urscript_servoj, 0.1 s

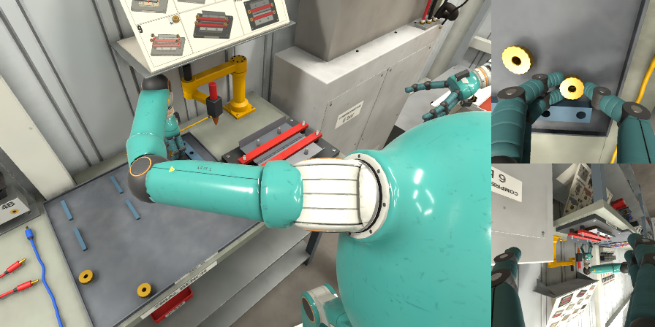R joints 13 59 27 119 110 -80 -138, 398 -284 152, 26 79 -56, -95 31 0, 126, tips 0 -75 146, 12 74 147, -12 74 147. L joints 60 69 -28 75 -106 95 35, 540 459 23, -2 -1 -100, 93 37 -2, 21, tips 0 20 145, 12 -19 147, -12 -18 146. Torso joints 413. Base. Camera -146 431 683, 64 -20 -74, -29 -96 0
servoj([0.2327, 1.0221, 0.4760, 2.0848, 1.9277, -1.3993, -2.4010]) # right
rq_move(0) # right
set_thumb([0.000, -0.075, 0.146]) # right
set_index([0.012, 0.074, 0.147]) # right
set_middle([-0.012, 0.074, 0.147]) # right
servoj([1.0553, 1.2063, -0.4885, 1.3113, -1.8537, 1.6589, 0.6039]) # left
rq_move(212) # left
set_thumb([0.000, 0.020, 0.145]) # left
set_index([0.012, -0.019, 0.147]) # left
set_middle([-0.012, -0.018, 0.146]) # left
set_torso([0.413])
set_base([0.000, 0.000, 0.0000])

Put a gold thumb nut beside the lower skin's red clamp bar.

servoj([1.0582, 1.2096, -0.4869, 1.3143, -1.8508, 1.6642, 0.6054]) # left
rq_move(242) # left
set_thumb([0.000, 0.009, 0.141]) # left
set_index([0.012, -0.009, 0.144]) # left
set_middle([-0.012, -0.010, 0.143]) # left
